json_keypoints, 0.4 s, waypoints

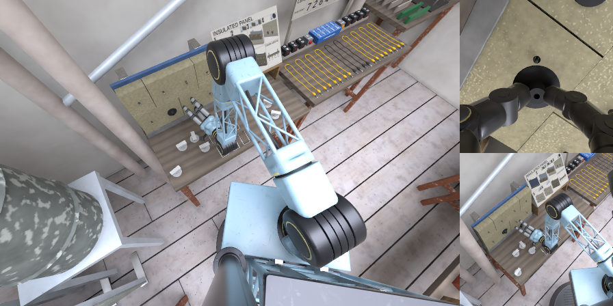R 635 467 138, 75 65 -11, -28 46 84, 12, tips 0 -18 175, 30 96 176, 0 17 177, -30 94 176. Base. Camera 0 212 1015, 41 6 -91, 14 -99 0
{"arm": {"points": [544.8, 388.7, 150.2, 639.7, 459.2, 124.1, 630.8, 473.9, 151.0], "thumb": [0.0, -18.3, 175.1], "index": [30.3, 95.6, 176.3], "middle": [0.0, 16.9, 177.3], "ring": [-30.3, 94.2, 176.3]}, "base": [0.0, 0.0, 0.000]}

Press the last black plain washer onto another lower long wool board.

{"arm": {"points": [578.9, 394.0, 137.4, 673.0, 468.5, 128.1, 666.3, 476.3, 145.8], "thumb": [0.0, 0.4, 166.9], "index": [30.3, 95.4, 176.4], "middle": [0.0, -12.6, 162.8]}, "base": [0.1, 0.0, 0.000]}
